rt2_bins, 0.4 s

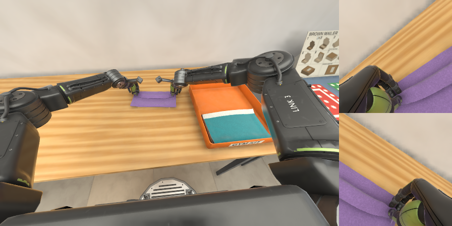R 636 -75 31, 4 9 -100, 100 -9 4, 0, tips 17 42 123, 21 57 126, 4 55 125, -12 50 122, -27 52 109. L 658 154 30, 3 -8 -100, -99 12 -4, 1, tips 16 -43 122, 21 -59 125, 4 -58 125, -12 -53 121, -27 -55 109. Base. Head -5 52. Camera 99 -6 525, 61 -5 -79, -9 -100 0

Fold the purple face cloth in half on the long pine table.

0 131 127 128 128 127 128 255 128 128 128 128 128 128 128 128 128 128 128 128 128 128 128 131 128 128 128 127 128 255 128 128 128 128 128 128 128 128 128 128 128 128 128 128 128 128 128 128 128 128
